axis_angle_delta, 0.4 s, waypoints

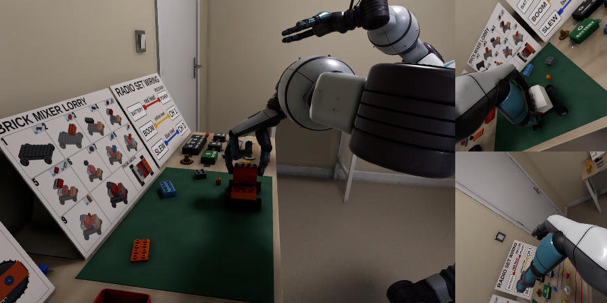R 482 -538 450, 97 7 -25, 1 -98 -22, 119, tips 21 -14 152, 30 130 154, 6 130 155. L 682 -195 86, 5 27 -96, -98 20 0, 36, tips 21 -20 153, 22 -97 155, 9 -55 79. Base. Camera 825 539 414, -11 -93 -35, -99 11 4

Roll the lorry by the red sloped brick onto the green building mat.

right position: 0.0 0.0 0.0; thumb: 0.0 0.0 0.0; index: 0.0 0.0 0.0
left position: 0.0 -0.1 0.0; gripper: 3.8; thumb: 0.0 0.2 0.0; index: 0.0 -0.1 0.0; middle: 0.0 0.1 0.0
base: 0.0 0.0 0.0
